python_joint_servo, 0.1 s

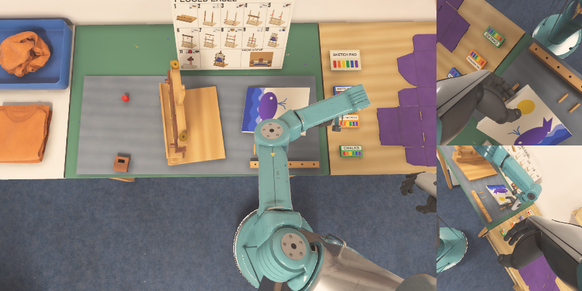R joints 95 19 -68 118 88 -99 50, 325 -20 380, -23 -26 -94, 63 70 -35, 32, tips 15 24 124, 24 71 125, 6 71 125. L joints 63 30 -67 74 58 -98 -27, 477 275 124, -30 68 -67, -28 61 74, 34, tips 15 -23 124, 23 -71 125, 6 -72 126. Torso joints 387. Base. Camera 77 421 1154, 16 8 -98, 49 -87 0
right.servo_j([1.658, 0.334, -1.185, 2.065, 1.541, -1.725, 0.876])
right.gripper.move(0.032)
right.move_thumb(0.015, 0.024, 0.124)
right.move_index(0.024, 0.071, 0.125)
right.move_middle(0.006, 0.071, 0.125)
left.servo_j([1.103, 0.521, -1.171, 1.285, 1.005, -1.703, -0.474])
left.gripper.move(0.034)
left.move_thumb(0.015, -0.023, 0.124)
left.move_index(0.023, -0.071, 0.125)
left.move_middle(0.006, -0.072, 0.126)
torso.move(0.387)
base.move(0.000, 0.000, 0.000)

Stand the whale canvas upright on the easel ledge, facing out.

right.servo_j([1.659, 0.333, -1.185, 2.065, 1.540, -1.725, 0.877])
right.gripper.move(0.033)
right.move_middle(0.006, 0.070, 0.125)
left.servo_j([1.128, 0.599, -1.136, 1.392, 1.048, -1.781, -0.465])
left.gripper.move(0.033)
left.move_thumb(0.015, -0.024, 0.124)
left.move_middle(0.006, -0.069, 0.125)
